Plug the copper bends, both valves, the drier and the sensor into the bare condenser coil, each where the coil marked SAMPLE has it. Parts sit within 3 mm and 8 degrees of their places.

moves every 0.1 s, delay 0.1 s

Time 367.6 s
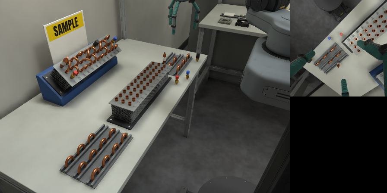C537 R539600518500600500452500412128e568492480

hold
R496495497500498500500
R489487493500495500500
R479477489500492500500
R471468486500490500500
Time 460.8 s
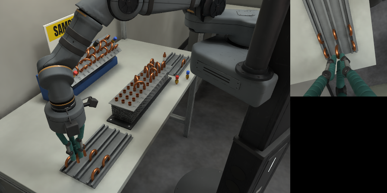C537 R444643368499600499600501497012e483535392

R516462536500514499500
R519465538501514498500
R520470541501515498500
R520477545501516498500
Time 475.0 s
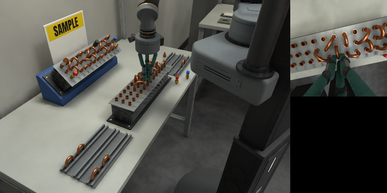C537 R500637466500600503495497600012e528511463

hold
R501500499500500501515
R499501500500500500507
R499501501500500500500
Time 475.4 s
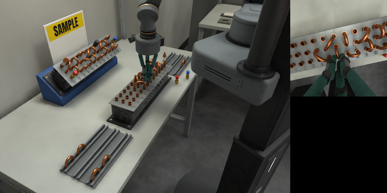C537 R501637466500600504495496600013e533514462

hold
R501496500
R500488500
R498481499500498500500
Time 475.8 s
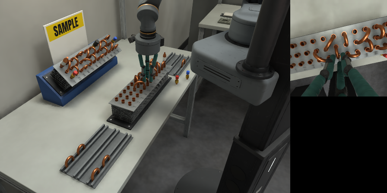C537 R501637466500600504495496600019e533514462

R496478495500495500500
R493481490500490499500
R485490482499485499500
R477497474499482499512
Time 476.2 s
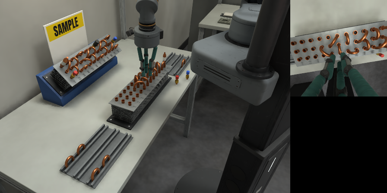C537 R499628464500600504487496599019e535508461

R473500468500481499500
R471501466500481499500
R471501465499480500500
R472500466499480500500
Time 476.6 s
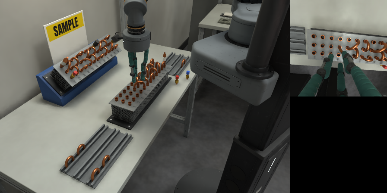C537 R490628453500600503463497593030e527509454

R473500468499481500500
R472500466500481500500
R471500465500481500500
R471500464499481500500
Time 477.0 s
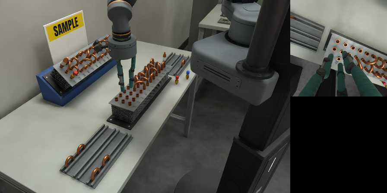C537 R477628436500600502435498576031e517513445

R471500464499481500500
R471500464499481500500
R471500463499481501500
R471501463499481501500
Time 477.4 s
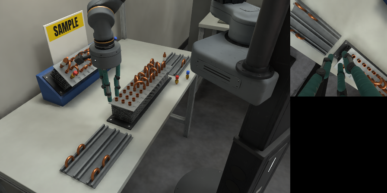C537 R465628420501600502416500554031e507518436

R470501464500480501500
R469502466500480501500
R470508468499481501500
R474518470499481501500
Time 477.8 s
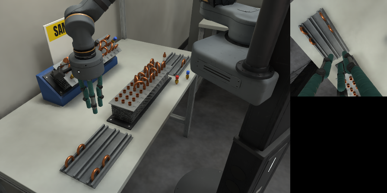C537 R452628403500600501403500526031e497523425

R479532472499482501500
R486541476499484501500
R492540485499489501500
R496530494500494501500
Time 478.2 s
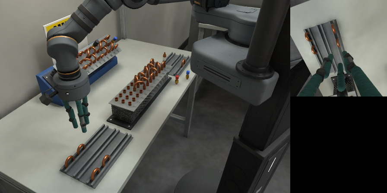C537 R443641391501600500400501499031e487536414

R498519500
R499511502
hold
hold
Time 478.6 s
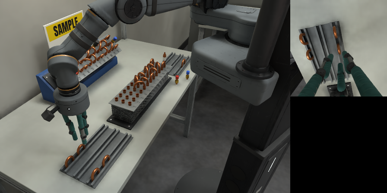C537 R442650389501600501400501494031e485544412

hold
hold
R498506501
R497512503499501501500
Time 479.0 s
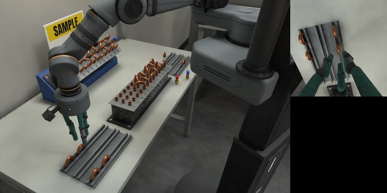C537 R442650390500600500400500494031e486544412

R498516503
R499516503
R499512501
R499508501500500500469
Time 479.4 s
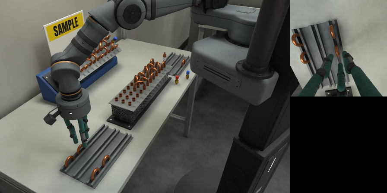C537 R441656391500600500400500495031e485549413

R500505500
R500502501
hold
R499500500
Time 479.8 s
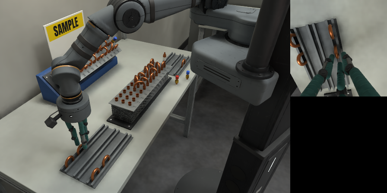C537 R441659391500600500400500495020e484551413

hold
hold
hold
hold
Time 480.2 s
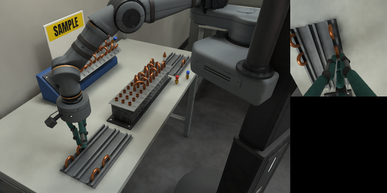C537 R441659391500600500400500495012e484551413

R499493501e502497502
R500483501e504489504
R501466501500496500500
R503454502500491499500
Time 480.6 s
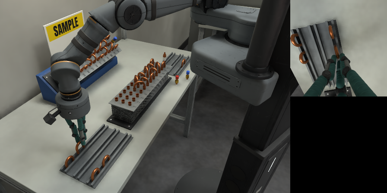C537 R441654391499600500400499494012e485548414

R505447504500487499500
R507450507501483499500
R506460510501481499500
R506475510501481499500
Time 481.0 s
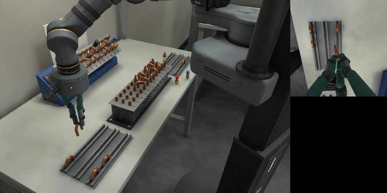C537 R442634393498600499403498476012e489531417

R506488511500481499500
R508496512500481499500
R510499515500481499500
R510500516500482499500
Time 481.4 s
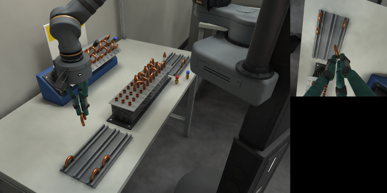C537 R446627399499600500416499446012e492525421

R510500517500482500500
R510501517500481500500
R510501517500481499500
R509500516500482499500
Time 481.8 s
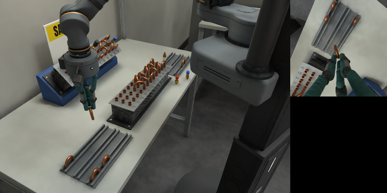C537 R449628406499600499432499427012e495522426

R509499515500482500500
R511499516500481500500
R511499517500481499500
R510500517500481499500
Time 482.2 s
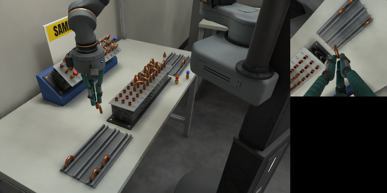C537 R454627414500600499458499409012e498519431

R509500517500481500500
R509500516500482500500e510498512
R511501516501482500500
R511501516500481500500
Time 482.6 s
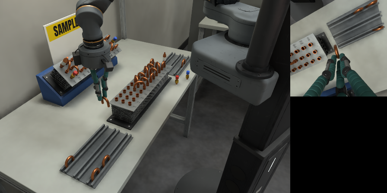C537 R458627421500600500486500401012e501517436

R510501517500481500500
R509501517500482499500
R509500517500481499500
R509500517500481500500
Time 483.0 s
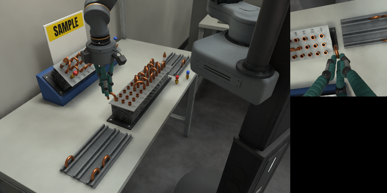C537 R462628428500600500515500401012e504515440

R509501517500482500500
R509501516500482500500
R510500516501481500500
R512499516501481500500
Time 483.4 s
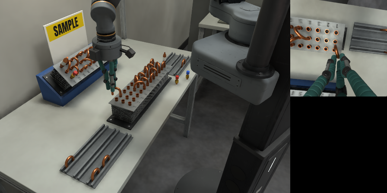C537 R465628435500600499539499408012e506513445

R511499517500481499500
R510500518500482499500
R510500518500482499500
R510499516500481500500
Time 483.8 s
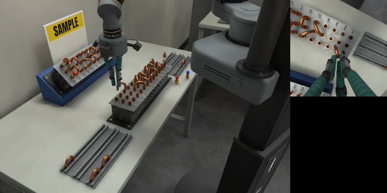C537 R470628444500600500566500425012e509511450

R510499516500481500500
R510500517500481500500
R508500517500481500500
R508500515500482500500
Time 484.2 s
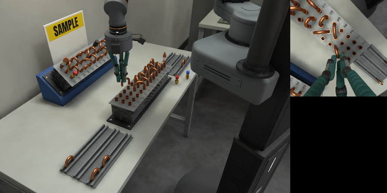C537 R474628451500600500585500447012e512509454

R508500513501482500500
R508501512501481499500
R506500510500481499500
R505500509500482500500
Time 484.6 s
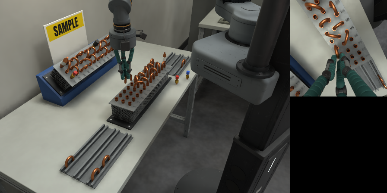C537 R477628457500600500596500474012e513508458

R504500506500482500500
R503501504500483500500
R502505503500487500500
R501510502500492500500
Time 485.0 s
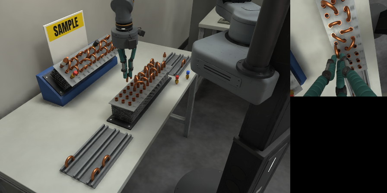C537 R479628459500600500600500499012e514507460

R500511501500496500500
R500509500
R500505500
hold
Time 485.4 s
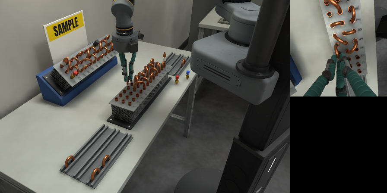C537 R479632460501600500600499505012e512510460

hold
hold
R500502500499500498500
R500504500498500496500
R499505500497500495500
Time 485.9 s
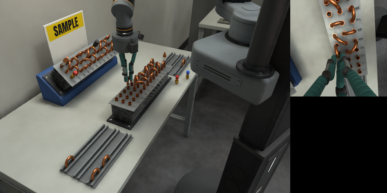C537 R479633460501600500600499505012e512511461

R499504499497501496500
R500504500498501498500
R500504500
R500505501
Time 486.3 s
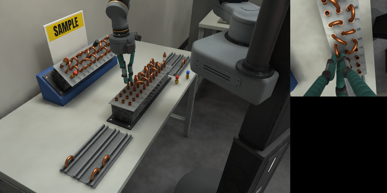C537 R479635459507600496600493504012e508513462

R499506501
R500507500
R500504500
R500502500
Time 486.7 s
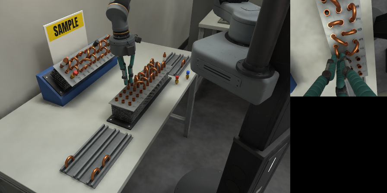C537 R479637460507600496600493504012e507515462

hold
hold
R500501500500499499514
R500501500500499499507
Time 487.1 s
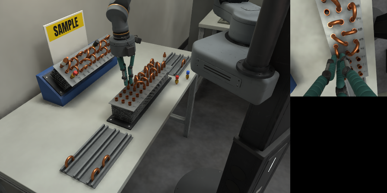C537 R479637459507600496600493504012e507515462

R500501500500500500500
hold
R501496500
R501488501
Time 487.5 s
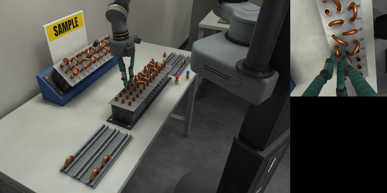C537 R479638460508600496600492504019e507516462

R499483498e510491499
R495483491e507492494
R489488479e497493486
R481495465500500500500
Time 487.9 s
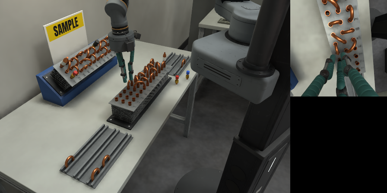C537 R478632459508600496600493504019e510512461

R474498455501500501512
R473500450
R472500449501500501500
R471499450501500502500
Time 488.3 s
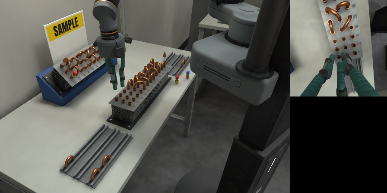C537 R470630443507600497600493504023e503513449

R470499451
R470498452500500502500
R470499454501500503500
R471501454
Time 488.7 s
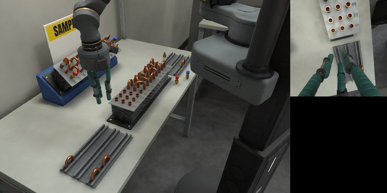C537 R456629418505600498600495504031e496517434

R471501453501500502500
R472501450
R473502449500499502500
R473505451500499503500
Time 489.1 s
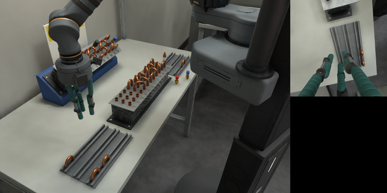C537 R446629399503600499600497504031e488524418

R474513455
R476526459
R480535467
R487536480500500502500
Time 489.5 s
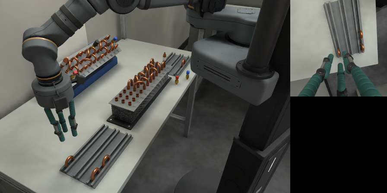C537 R434636376502600500600498505031e480537401

R493530491
R497520498
R499512501500500501500
R499505500
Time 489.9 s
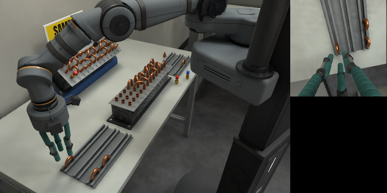C537 R431648370501600500600499505031e478549394

hold
hold
R500500501
hold
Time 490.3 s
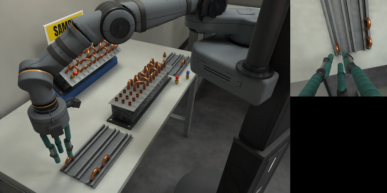C537 R431650370500600500600500505031e478550394

R500501500
R501505501
R502511501
R501516500
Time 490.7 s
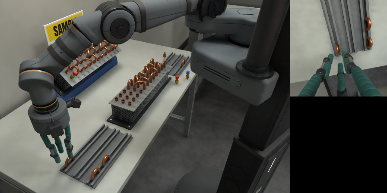C537 R431651370500600500600500505031e478551394

R501518499
R500514499
R499509500500500501469
R498505501
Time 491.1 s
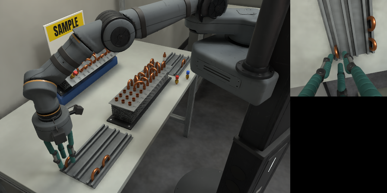C537 R432657370501600500600499505031e478556393

hold
R500501500
hold
hold
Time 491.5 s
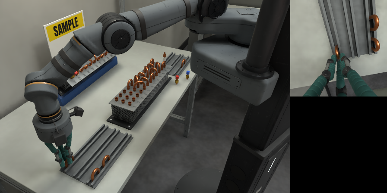C537 R431659370500600500600500505013e478557394

R500492500e502496503
R501482501
R504467505
R509457512
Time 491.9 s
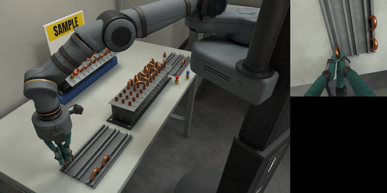C537 R431655370499600500600501505012e479555395

R516454520
R523459527
R527464532
R529471536
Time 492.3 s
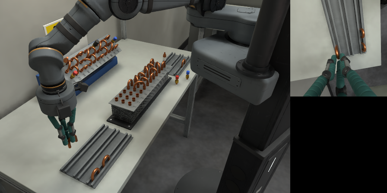C537 R437637378498600500600502505012e484535404

R532483539
R535493541
R536498542500500498500
R537498542e525485531
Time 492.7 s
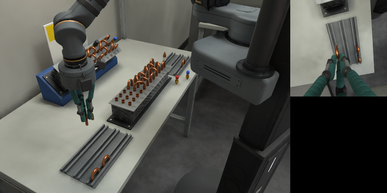C537 R450629395499600500600501505012e494521418

R537499543e526485530
R537501544
R535500543
R533498542
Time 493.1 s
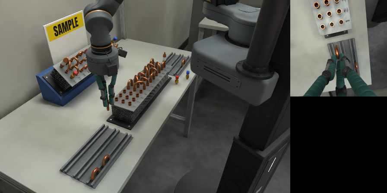C537 R466628415499600500600501505012e505513432

R535499542
R536500541
R534499539
R529499535
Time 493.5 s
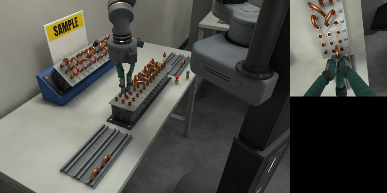C537 R478628431499600500600501505012e515507444

R519504525
R510511513
R504513505
R501511502
